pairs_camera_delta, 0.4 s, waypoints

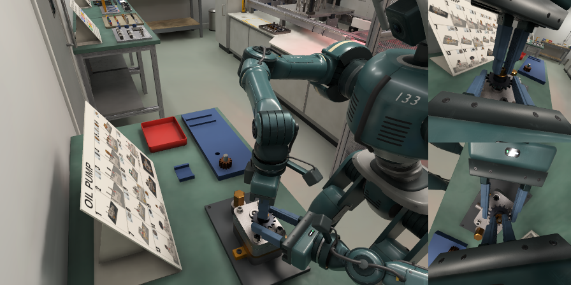R 108 146 638, 2 82 57, -33 54 -77, 12. L 113 170 651, -74 -25 62, 66 -44 61, 54. Base. Camera 631, -2 -82 -57

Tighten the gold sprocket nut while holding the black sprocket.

R: position x=+0 y=+0 z=+0 rotation rx=+0.4 ry=+28.8 rz=+19.7 grip=+15 | L: position x=+1 y=+0 z=+0 rotation rx=+0.2 ry=-0.2 rz=-0.4 grip=-9 | base forward=+0 left=+0 turn_left=+0.0
